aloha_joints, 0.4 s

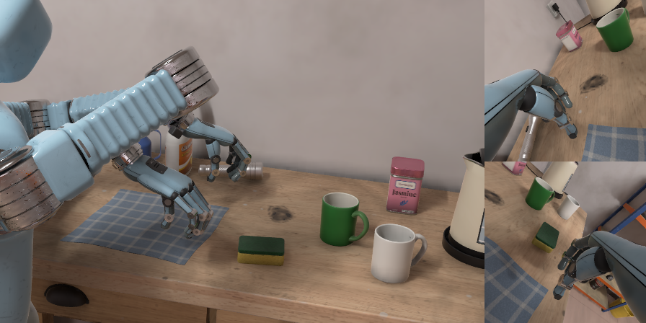R joints 117 15 -101 106 -96 98 -24, 431 46 965, -4 3 -100, 72 -69 -5, 37, tips 16 63 127, 25 116 128, 6 116 127, -11 117 122, -27 120 106. L joints 48 57 -30 99 48 -66 32, 635 220 965, -5 1 -100, -99 16 5, 38, tips 16 -62 127, 25 -117 127, 6 -116 127, -11 -118 122, -27 -120 106. Torso joints 388. Camera -169 -1101 1643, 50 78 -38, 85 -53 5
[0.833, 0.998, -0.527, 1.732, 0.843, -1.159, 0.552, 0.35, 0.016, -0.062, 0.127, 0.025, -0.117, 0.127, 0.006, -0.116, 0.127, -0.011, -0.118, 0.122, -0.027, -0.120, 0.106, 2.049, 0.260, -1.761, 1.849, -1.681, 1.704, -0.422, 0.34, 0.016, 0.063, 0.127, 0.025, 0.116, 0.128, 0.006, 0.116, 0.127, -0.011, 0.117, 0.122, -0.027, 0.120, 0.106, 0.388]

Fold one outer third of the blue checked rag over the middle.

[0.741, 0.954, -0.558, 1.737, 0.741, -1.081, 0.584, 0.36, 0.016, -0.062, 0.127, 0.025, -0.117, 0.127, 0.006, -0.116, 0.127, -0.011, -0.118, 0.122, -0.027, -0.120, 0.106, 1.960, 0.178, -1.838, 1.774, -1.761, 1.657, -0.390, 0.34, 0.016, 0.062, 0.126, 0.025, 0.116, 0.127, 0.006, 0.116, 0.127, -0.011, 0.117, 0.122, -0.027, 0.119, 0.106, 0.387]
